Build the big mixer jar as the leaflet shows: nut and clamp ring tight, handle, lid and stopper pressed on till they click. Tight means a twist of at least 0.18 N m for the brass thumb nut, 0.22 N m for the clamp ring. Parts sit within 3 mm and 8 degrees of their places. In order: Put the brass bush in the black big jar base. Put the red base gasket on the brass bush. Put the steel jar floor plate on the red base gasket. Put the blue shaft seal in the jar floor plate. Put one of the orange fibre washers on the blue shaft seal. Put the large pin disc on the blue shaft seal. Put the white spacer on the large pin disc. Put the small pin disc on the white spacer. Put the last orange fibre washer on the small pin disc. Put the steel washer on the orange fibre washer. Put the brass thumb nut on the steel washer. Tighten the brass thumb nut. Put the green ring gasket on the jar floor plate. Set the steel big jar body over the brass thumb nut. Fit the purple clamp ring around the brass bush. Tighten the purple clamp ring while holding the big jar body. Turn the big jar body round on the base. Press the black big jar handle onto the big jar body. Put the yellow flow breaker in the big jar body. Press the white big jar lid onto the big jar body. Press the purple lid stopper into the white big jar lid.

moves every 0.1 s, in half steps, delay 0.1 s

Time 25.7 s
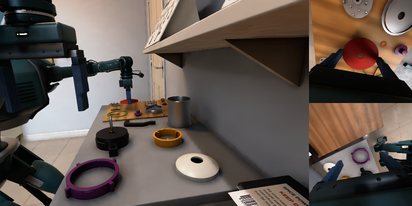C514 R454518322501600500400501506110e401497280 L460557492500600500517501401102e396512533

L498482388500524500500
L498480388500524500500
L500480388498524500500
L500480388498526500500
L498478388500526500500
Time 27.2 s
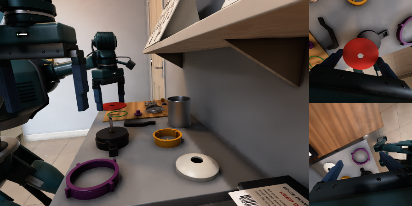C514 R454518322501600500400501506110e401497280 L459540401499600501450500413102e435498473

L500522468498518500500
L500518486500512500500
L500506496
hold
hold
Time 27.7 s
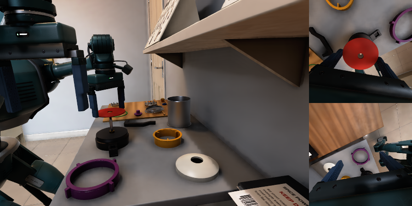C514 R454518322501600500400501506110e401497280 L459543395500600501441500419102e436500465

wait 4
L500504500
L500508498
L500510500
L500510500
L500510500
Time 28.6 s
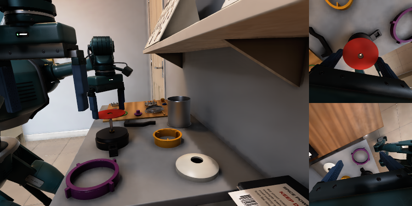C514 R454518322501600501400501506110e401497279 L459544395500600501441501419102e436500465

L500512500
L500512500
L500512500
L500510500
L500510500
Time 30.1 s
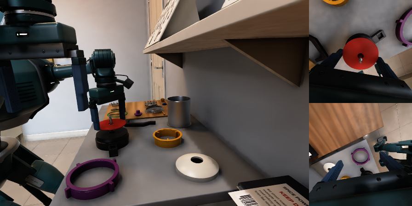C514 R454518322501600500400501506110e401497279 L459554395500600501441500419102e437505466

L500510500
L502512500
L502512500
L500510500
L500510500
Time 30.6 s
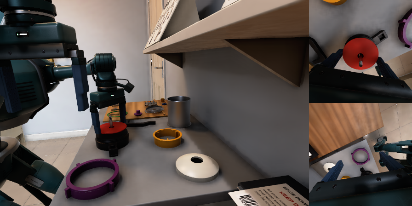C514 R454518322501600500400501506110e401497279 L459557395500600501441500419102e437507466

L500512500
L500512500
L500510500
L500510500
L500510500
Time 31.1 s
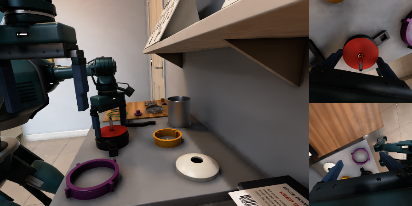C514 R454518322501600500400501506110e401497279 L459560395500600501441500419102e437508466

L500508500
hold
L500500500
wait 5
L500500500500500500514
hold
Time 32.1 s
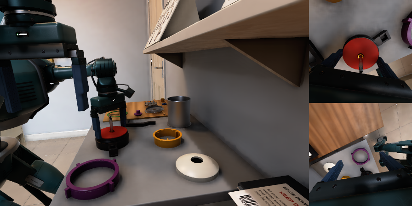C514 R454518322501600500400501506110e401497279 L459561395500600501441500419103e437509466

hold
hold
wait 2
L500470500
L500440500
L498430500
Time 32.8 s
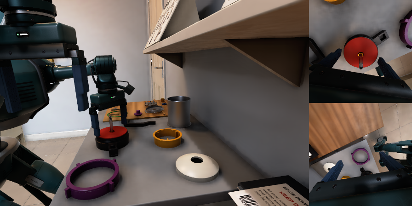C514 R454518322501600500400501506110e401497279 L459556395500600500441500419110e437508466

L500434502
L504446512498492498500
L510460524498486496500
L518476548498482494500
L526490570496480494500
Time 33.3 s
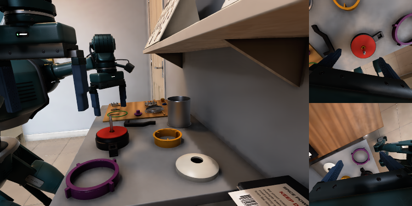C514 R454518322501600500400501506110e401497279 L460542399502600500447501415110e436499468

L532504588496480494500
L534514598496480492500
L532524602498478488500
L530534602498478486500
L528542598500478484500
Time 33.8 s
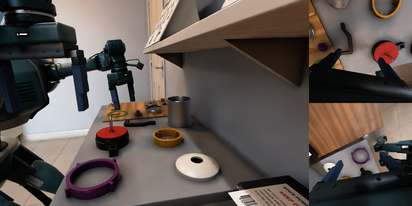C514 R454518322501600501400501506110e401497279 L469545424512599497466501406110e432502491

L526546598500476482500
L528544598500476484500
L532538600500476488500
L540524600500476494500
L546512598498478498500
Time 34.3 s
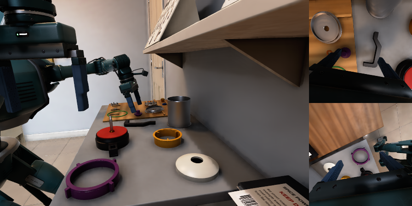C514 R454518322501600501400501506110e401497279 L477556452525597501488504401110e422509512

L548504594496480502500
L548500590496482504500
L544502576498482504500
L538508560498482504500
L530520538498484502500
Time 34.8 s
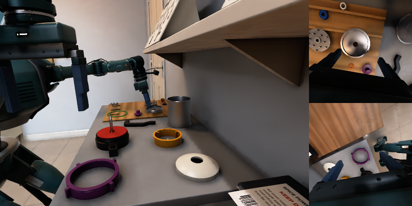C514 R454518322501600500400501506110e401497279 L490558476522597503507501400110e416511518

L520530520498488498500
L510520508500492498500
L502506502
hold
L500500500
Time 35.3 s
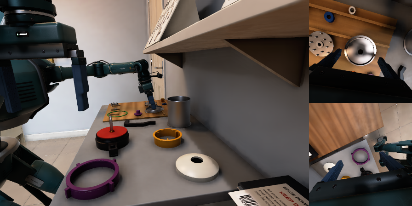C514 R454518322501600500400501506110e401497279 L494562480522597503515500401110e417513517

hold
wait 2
L504514500
L508526502
L508528502
L506520500
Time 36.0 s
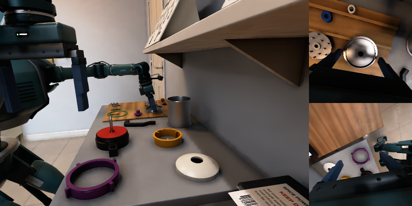C514 R454518322501600500400501506110e401497279 L495566480522598503515500401110e418514516

L504510500
L502504500
hold
L500500500500500500460
L498500500500500500460
L498500500500500500460
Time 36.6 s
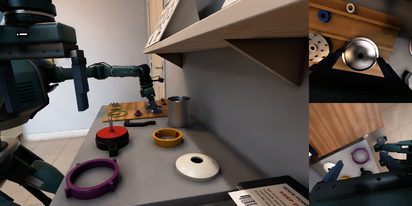C514 R454518322501600500400501506110e401497279 L496568480522597503515500401110e418515516

L500500500500500500490
L500500500500500500490
L500500500500500500490
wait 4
L498476496500506500500
L496454488502510500500
L488448466502516498500
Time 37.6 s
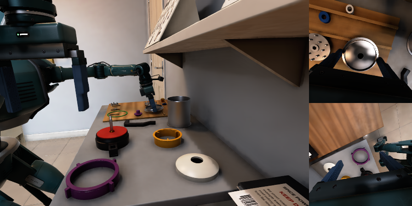C514 R454518322501600500400501506110e401497279 L495565480522597503512500401105e418515516

L480454440500522496500
L472458418500522494500
L464462404502522496500
L460468400502524498500e520474472
L458472398500524500500
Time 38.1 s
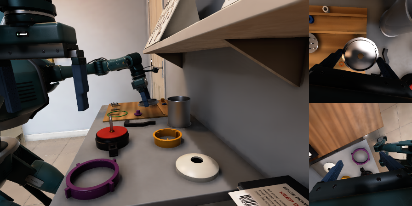C514 R454518322501600500400501506110e401497279 L488553459526596499492502400105e420509513

L456474396500522504500
L456476396500522508500
L454476396500524508500
L454478398500524508500
L454476400500522508500
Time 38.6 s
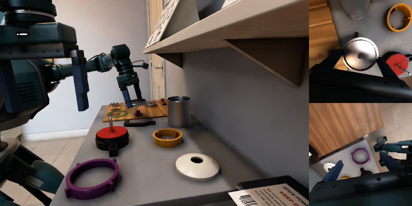C514 R454518322501600500400501506110e401497280 L475546431521598495470501405105e428504501

L454474400500520508500
L456476400502520506500
L458480406502520504500
L464486416500520504500
L468496432500518504500
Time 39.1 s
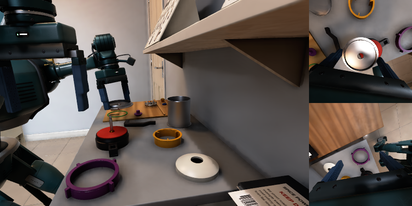C514 R454518322501600500400501506110e401497280 L463540404514599493452500413105e434499480

L478512454502518502500
L488524472500516500500
L496518488
L500506498500502500500
L500500500
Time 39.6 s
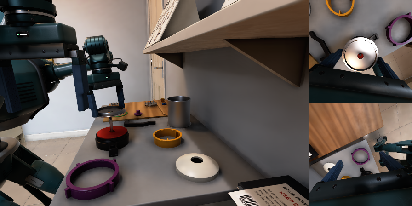C514 R454518322501600500400501506110e401497280 L459543394511599492441500419105e436500471

hold
hold
L500498500
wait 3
L500522500
L500544500
L502552500
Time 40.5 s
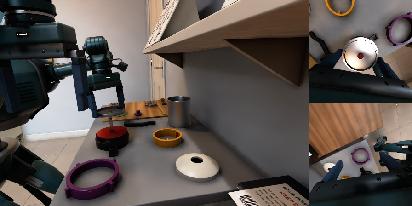C514 R454518322501600501400501506110e401497280 L459545394511599492441500419105e436501471

L502548500
L500542500
L500532500
L498516500
L500504500
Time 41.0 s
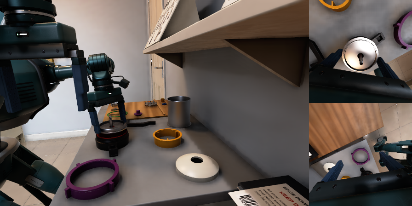C514 R454518322501600500400501506110e401497280 L459557394511599492441500419105e437507472

hold
L500500500
hold
L500504500
L500508500
L500510500
L500510500
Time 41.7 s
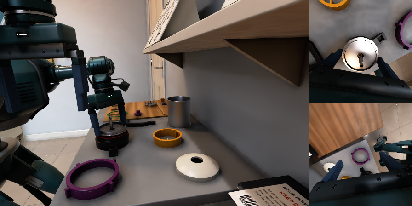C514 R454518322501600500400501506110e401497280 L459559394511599492441500419105e437508472

L500510500
L500500500
hold
L500500500
hold
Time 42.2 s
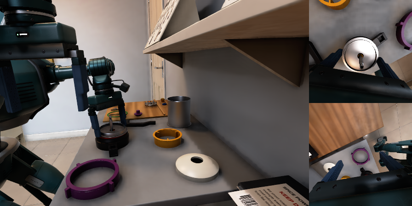C514 R454518322501600500400501506110e401497280 L459560394511599492441500419105e437508472

hold
hold
L500500500500500500514
hold
hold
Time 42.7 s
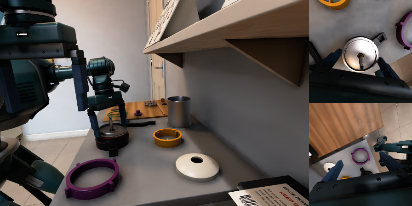C514 R454518322501600500400501506110e401497280 L459560394511599492441500419110e437508472

hold
L500470500
L498440500
L498430500
L502436504500498500500
L508452518500492496500
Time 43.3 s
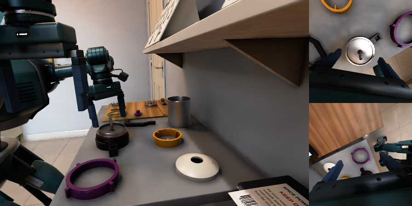C514 R454518322501600500400501506110e401497280 L459551394511599492441500419110e436503472

L514470536498484492460
L524484560498482492460
L532492580498482492460
L536502594498482492460
L538508602498484492460
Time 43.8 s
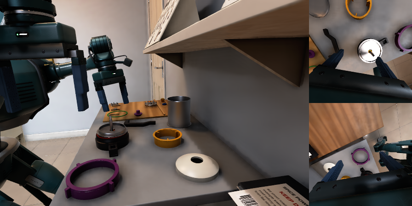C514 R454518322501600501400501506110e401497280 L464541407518598492452502412092e434499483

L540512604498484492460
L540516604498484492465
L540518604498484492500
L542518604498482492500
L542518604500482492500
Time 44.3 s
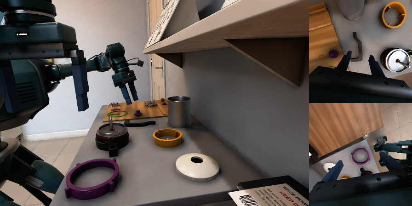C514 R454518322501600501400501506110e401497280 L475545436527596493467503406047e425504505

L542518604500482490500
L542516604498482490500
L542516604498482490500
L542516604500482490500
L542514604500482492500
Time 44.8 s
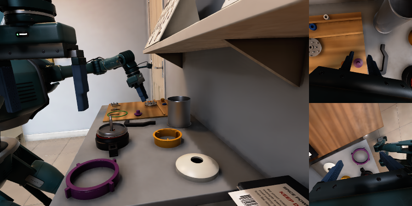C514 R454518322501600501400501506110e401497280 L487550465536593497484503401039e415509519

L542512606498484492500
L540510604498484492500
L540510602498484492500
L540512598498484492500
L538516588498482492500
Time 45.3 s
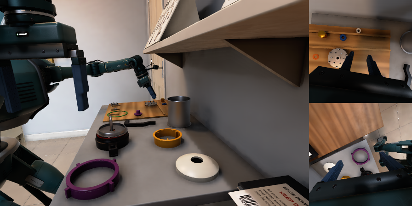C514 R454518322501600501400501506110e401497280 L498553494543590502500502400039e408512526

L534520570500484492500
L530524546500486494500
L526526524500488494500
L514518510
L504506504
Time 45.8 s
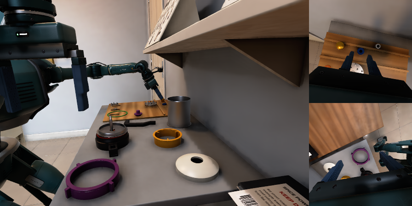C514 R454518322501600500400501506110e401497280 L507558510547588507514501401039e409516525

hold
L500500498
hold
hold
hold
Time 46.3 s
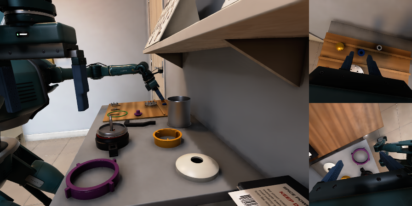C514 R454518322501600500400501506110e401497280 L508560511548587508515501401039e409516525

L510518498498500500493
L518534496498498500500
L520538496
L516528500
L508514500
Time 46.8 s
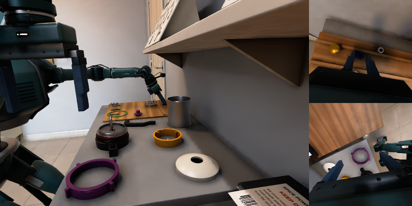C514 R454518322501600500400501506110e401497280 L512567510548587508516500401032e411518523

hold
hold
L500500500500500500468
hold
hold
hold
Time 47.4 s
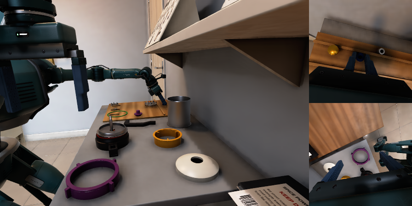C514 R454518322501600500400501506110e401497280 L512568511548587508516500401024e412519522

hold
hold
L498478498500504500500
L496458492500508500500
L490458476500514500500
L482468454500520500500
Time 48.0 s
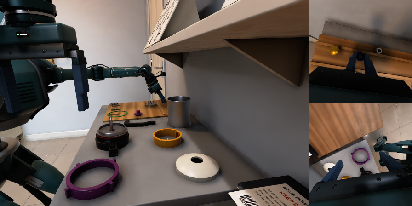C514 R454518322501600500400501506110e401497280 L512564510549587507514500401023e412517522

L472476430500524500500e490486510
L462480414500524500500e490486510
L458486404500522500500
L456490398500522502500
L456488396498522502500
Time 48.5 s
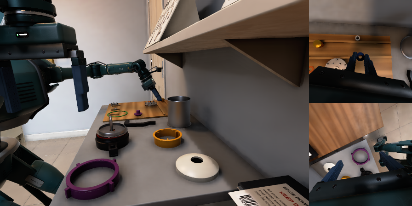C514 R454518322501600500400501506110e401497280 L503556490549587496492500400023e409514525

L454488396498520500500
L454488398500522500500
L456486398500522502500
L456484398500522502500
L454482398500524500500
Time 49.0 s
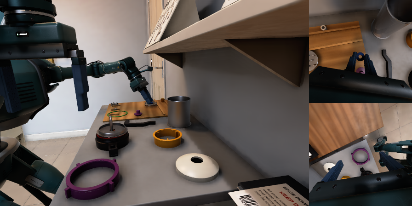C514 R454518322501600500400501506110e401497280 L491553461547587486472500404023e412513522

L454478398498524500500
L456476398498522500500
L456474400500522500500e534480458
L454474400500522502500e534476454
L454472402500520502500
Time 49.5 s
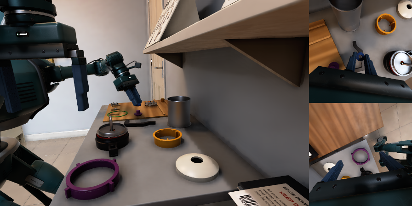C514 R454518322501600500400501506110e401497280 L478547433543587476451500413023e421509512

L456472402500520500500
L456472402498520500500
L458476406498522500500
L462484418500522500500
L466492430500522500500
